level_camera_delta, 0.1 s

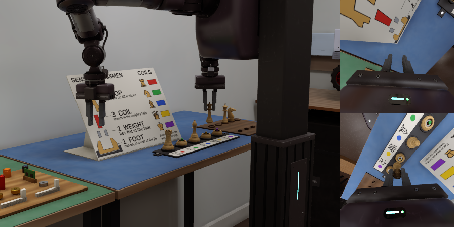R 149 310 1837, 1 100 0, -100 1 -5, 20. L -232 303 1519, 0 100 0, 96 0 -29, 28. Base. Camera 429, 0 18 98, 100 0 0

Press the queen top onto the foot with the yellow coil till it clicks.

R488510487500495500480 L500501500500500500500 B500500500
